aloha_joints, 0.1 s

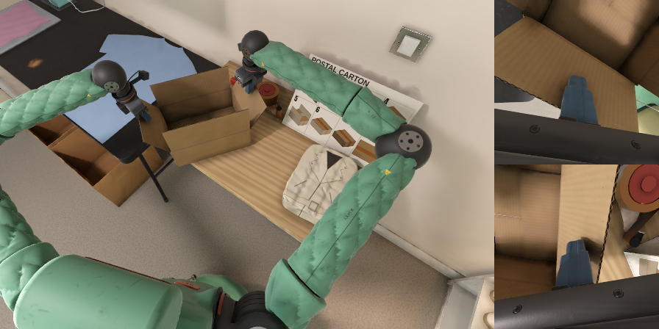R joints 115 39 -103 94 -73 81 9, 838 -150 992, 13 12 -98, 70 -71 0, 0. L joints 107 54 -87 117 -77 90 19, 680 202 991, 12 -12 -98, -72 -70 0, 0. Torso joints 451. Camera 118 -226 1703, 48 6 -87, 9 -100 -2
[1.869, 0.935, -1.525, 2.040, -1.345, 1.575, 0.329, 0.00, 2.000, 0.682, -1.796, 1.646, -1.273, 1.419, 0.157, 0.00, 0.451]

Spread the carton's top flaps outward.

[1.873, 0.832, -1.525, 1.963, -1.347, 1.573, 0.354, 0.00, 2.017, 0.644, -1.780, 1.699, -1.263, 1.418, 0.247, 0.00, 0.451]
